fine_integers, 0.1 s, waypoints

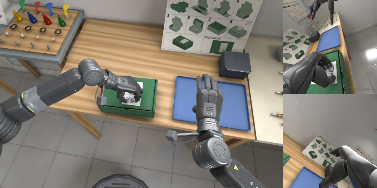R 496 -329 997, 68 -9 -73, 72 -7 69, 96, tips 15 -12 123, 21 102 125, 4 106 126, -12 107 122, -27 101 104. L 517 -86 887, -9 -6 -99, -26 96 -4, 29, tips 15 -25 124, 21 -69 125, 4 -69 125, -12 -70 122, -27 -72 110. Base. Camera 213 -151 1528, 46 3 -89, 4 -100 -1
49650,-32919,99668,18544,16631,6479,9600,1538,-1226,12294,2084,10212,12536,408,10640,12553,-1240,10664,12172,-2720,10110,10396,51691,-8594,88714,4020,-30160,756,2925,1465,-2477,12389,2115,-6881,12507,391,-6924,12511,-1239,-6965,12199,-2728,-7236,10953,0,0,0

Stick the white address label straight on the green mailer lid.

49713,-32857,99642,18546,16633,6479,9600,1559,-1210,12292,2102,10606,12382,413,10595,12544,-1235,10657,12175,-2784,10382,10261,51653,-8524,87991,4057,-30191,837,2923,1469,-2445,12395,2111,-6916,12493,390,-6943,12517,-1242,-7004,12202,-2731,-7218,10952,-25,1,0
